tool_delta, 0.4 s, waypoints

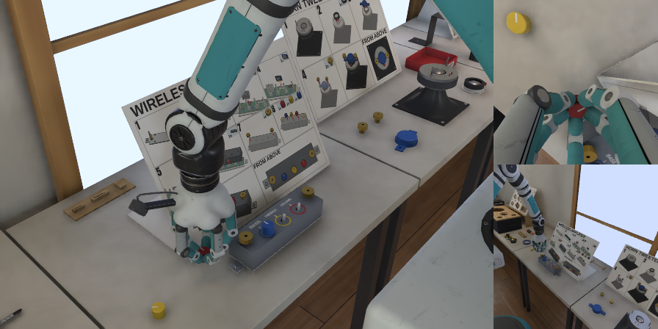R -70 648 652, 0 100 0, 64 0 77, 14, tips 0 -14 146, 16 -4 146, 9 13 146, -9 12 145, -13 -5 146. Base. Camera 1505, 0 58 81, 100 0 0

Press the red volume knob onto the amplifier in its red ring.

R486518462500500500501t500524483i466509473m479471472r520474475l531511474 B500500500
